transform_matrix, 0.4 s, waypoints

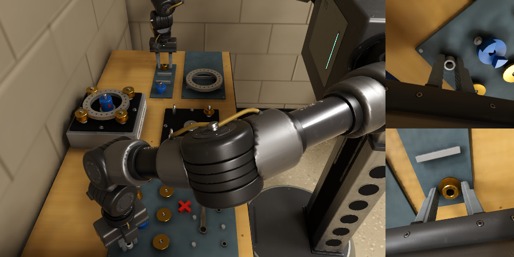R 632 -405 17, 0 0 -100, 100 8 0, 40. L 589 412 16, 0 0 -100, -71 -70 0, 19. Base. Camera 399 752 727, 7 -73 -68, -100 -10 0
right matrix: -0.084 0.996 -0.001 0.632 0.996 0.084 0.000 -0.405 0.000 -0.001 -1.000 0.017; gripper: 0.040
left matrix: 0.705 -0.709 0.002 0.589 -0.709 -0.705 0.001 0.412 0.001 -0.002 -1.000 0.016; gripper: 0.019
base: 0.000 0.000 0.000

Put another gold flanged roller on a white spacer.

right matrix: -0.097 0.995 0.001 0.632 0.995 0.097 0.003 -0.405 0.003 0.001 -1.000 0.017; gripper: 0.000
left matrix: 0.708 -0.706 0.004 0.589 -0.706 -0.708 0.001 0.412 0.002 -0.003 -1.000 0.016; gripper: 0.000
base: 0.000 0.000 0.001
